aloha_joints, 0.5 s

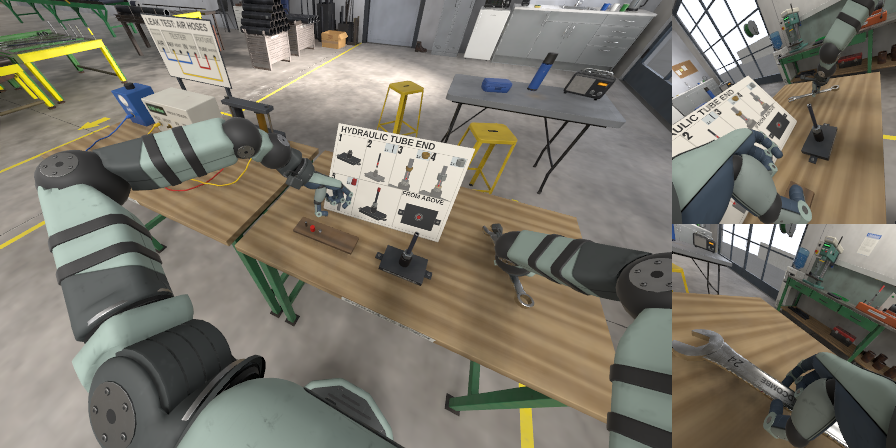R joints 111 9 22 78 45 9 61, 651 -273 30, 41 14 -90, 33 -94 0, 10, tips 14 24 91, 14 55 92, 6 38 53, -9 36 47. L joints 132 63 56 108 42 -30 -57, 472 199 208, -24 -35 -91, -82 58 0, 26, tips 14 -13 91, 13 -66 91, 5 -36 62, -8 -34 55. Torso joints 743. Base. Head 25 49. Camera 126 34 612, 59 28 -76, 43 -90 0
[2.306, 1.094, 0.971, 1.880, 0.732, -0.525, -0.995, 0.32, 0.014, -0.013, 0.091, 0.013, -0.066, 0.091, 0.005, -0.036, 0.062, -0.008, -0.034, 0.055, 1.941, 0.153, 0.381, 1.365, 0.793, 0.161, 1.059, 0.12, 0.014, 0.024, 0.091, 0.014, 0.055, 0.092, 0.006, 0.038, 0.053, -0.009, 0.036, 0.047, 0.743, 0.000, 0.000, 0.000, 0.442, 0.859]

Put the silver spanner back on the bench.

[2.307, 1.096, 0.971, 1.883, 0.733, -0.524, -0.995, 0.32, 0.014, -0.013, 0.091, 0.013, -0.066, 0.091, 0.005, -0.036, 0.061, -0.008, -0.034, 0.055, 1.720, 0.118, 0.319, 0.869, 0.707, -0.050, 0.913, 0.00, 0.016, 0.045, 0.077, 0.020, 0.032, 0.078, 0.006, 0.038, 0.053, -0.008, 0.036, 0.047, 0.743, 0.000, 0.000, 0.000, 0.442, 0.859]
